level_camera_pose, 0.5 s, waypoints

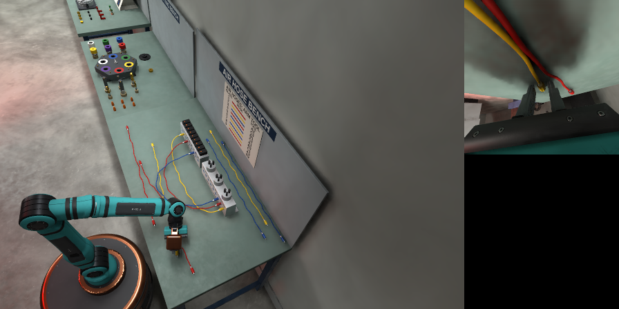R -153 1432 536, 8 74 -67, 99 0 12, 26. Base. Camera 1450, 7 77 63, 100 -9 0
R462858384508574433599500512026 B500500500

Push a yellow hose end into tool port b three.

R462858384508574434599500513000
